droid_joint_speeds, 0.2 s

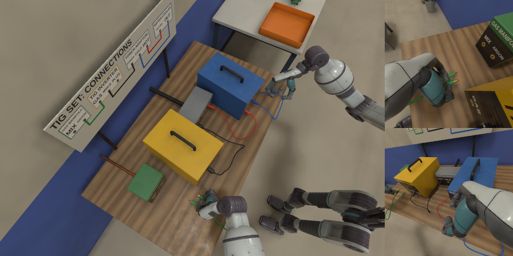R joints 18 42 12 116 76 -92 32, 532 -326 269, -24 61 -76, 97 10 -23, 19, tips 24 31 133, 25 86 135, 9 55 94. L joints 61 58 -76 113 40 -78 156, 639 277 82, 40 -43 -81, -10 -90 43, 0, tips 25 -44 133, 28 -71 136, 9 -56 78. Torso joints 561. Base. Camera 648 390 1211, 19 -35 -92, -88 -48 0

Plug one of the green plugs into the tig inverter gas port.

[0.00, 0.00, 0.00, 0.00, 0.00, 0.00, 0.00, 0.84, 0.000, 0.000, 0.000, 0.000, 0.000, 0.000, 0.000, 0.000, 0.000, -0.04, -0.15, -0.02, -0.01, 0.12, -0.11, -0.07, 1.00, -0.006, 0.025, 0.015, -0.005, -0.018, 0.016, 0.000, 0.000, -0.005, 0.000, 0.000, 0.000, 0.00]
